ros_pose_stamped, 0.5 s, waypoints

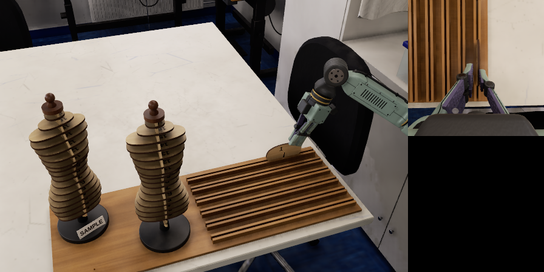R 605 462 97, -18 34 -93, 86 52 3, 12. Base. Camera -487 493 950, 76 18 -62, 23 -97 0
pose: {position: {x: 0.6055, y: 0.4624, z: 0.0973}, orientation: {x: -0.479, y: -0.856, z: -0.106, w: 0.162}}
gripper: {position: 0.0120}
base: {forward: 0.0000, left: 0.0000, turn_left: 0.000}

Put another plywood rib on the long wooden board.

pose: {position: {x: 0.4513, y: 0.5407, z: 0.1095}, orientation: {x: -0.409, y: -0.849, z: -0.333, w: 0.030}}
